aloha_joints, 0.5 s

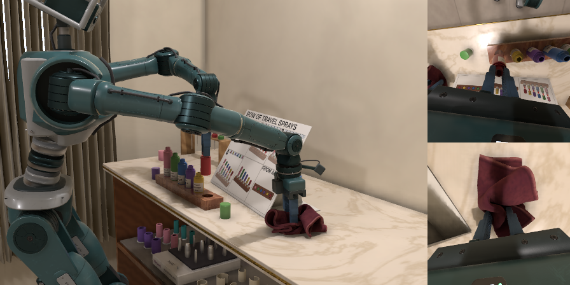R joints 82 24 -108 48 -82 66 22, 620 -245 33, 7 1 -100, 3 -100 0, 30. L joints 101 14 -104 94 101 -78 78, 430 -3 176, -1 -2 -100, -1 100 -2, 15. Torso joints 411. Base. Camera 142 -1433 497, 21 96 -20, 98 -21 0
[1.765, 0.241, -1.808, 1.640, 1.765, -1.356, 1.362, 0.14, 1.440, 0.424, -1.890, 0.838, -1.431, 1.143, 0.384, 0.28, 0.411, 0.000, 0.000, 0.000]

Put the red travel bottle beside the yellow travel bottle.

[1.732, 0.213, -1.908, 1.617, 1.743, -1.244, 2.386, 0.00, 1.630, 0.502, -1.861, 0.989, -1.409, 1.312, 0.438, 0.41, 0.410, 0.000, 0.000, 0.000]
